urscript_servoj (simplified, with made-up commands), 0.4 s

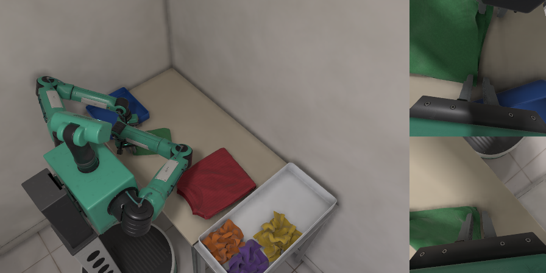R joints 71 -21 -100 86 -116 90 -122, 349 262 23, 15 -2 -99, -77 63 -13, 19. L joints 77 78 -103 122 -102 62 96, 431 363 22, 5 -16 -99, -77 62 -14, 20. Torso joints 645. Base. Camera -114 -799 1543, 43 44 -79, 72 -69 0
right: servoj([1.2315, -0.3585, -1.7392, 1.5067, -2.0278, 1.5790, -2.1281])
right: rq_move(211)
left: servoj([1.3478, 1.3602, -1.7919, 2.1376, -1.7835, 1.0758, 1.6834])
left: rq_move(208)
set_torso([0.645])
set_base([0.000, 0.000, 0.0000])

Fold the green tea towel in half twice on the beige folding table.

right: servoj([1.2143, -0.3462, -1.7157, 1.5319, -2.0138, 1.5501, -2.1207])
right: rq_move(204)
left: servoj([1.3604, 1.3649, -1.7886, 2.1454, -1.7711, 1.1566, 1.6882])
set_base([0.000, 0.000, -0.0003])
